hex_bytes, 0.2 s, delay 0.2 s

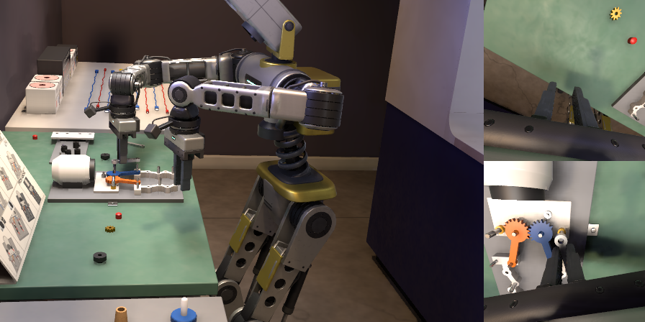R -288 582 1621, 0 100 0, -42 0 91, 9. L -98 515 1303, 0 100 0, -48 0 88, 26. Base. Camera 1547, 2 33 94, 100 -7 0

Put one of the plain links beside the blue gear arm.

800800800800800800FFF800800800800800800C34800800800
